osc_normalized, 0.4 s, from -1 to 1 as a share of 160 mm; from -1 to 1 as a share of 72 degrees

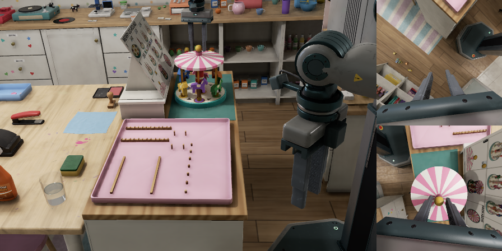R 454 -634 1001, 0 0 -100, 92 -40 0, 42. L 397 472 1095, 0 0 -100, -78 -63 0, 42. Base. Camera 647 1000 1570, -7 -86 -50, -99 11 -5

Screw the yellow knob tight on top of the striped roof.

[-0.003, 0.003, 0.003, 0.002, -0.001, 0.681, 0.34, 0.000, 0.000, 0.000, 0.000, 0.000, 0.000, 0.35, 0.000, 0.000, 0.000]
